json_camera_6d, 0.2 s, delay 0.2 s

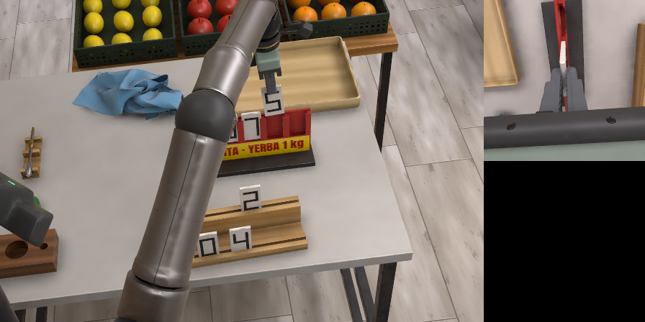R 63 -161 1681, 14 67 73, 11 72 -68, 5. Camera 1356, -6 -68 -74
{"arm": {"position": [0.063, -0.161, 1.681], "rotation": [0.984, -0.176, -0.025, 0.112, 0.725, -0.680], "gripper": 0.005}}

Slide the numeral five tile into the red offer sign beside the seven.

{"arm": {"position": [0.065, -0.152, 1.691], "rotation": [0.988, -0.155, -0.002, 0.113, 0.727, -0.677], "gripper": 0.000}}
